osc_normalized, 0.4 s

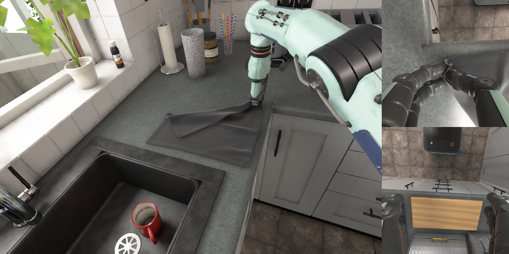R 528 65 1259, 0 0 -100, 0 100 0, 152, tips 0 -92 177, 15 90 178, -15 90 178. L 600 662 958, 0 0 -100, -100 -2 0, 0, tips 0 11 176, 15 -10 178, -15 -10 178. Camera -76 560 1449, 64 38 -67, 40 -91 -13

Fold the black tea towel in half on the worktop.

[0.000, 0.000, 0.000, 0.000, 0.000, 0.000, -1.00, 0.000, 0.000, 0.000, 0.000, 0.000, 0.000, 0.000, 0.000, 0.000, 0.048, 0.009, -0.007, 0.000, 0.000, 0.000, 1.00, 0.000, 0.000, 0.000, 0.000, 0.000, 0.000, 0.000, 0.000, 0.000]
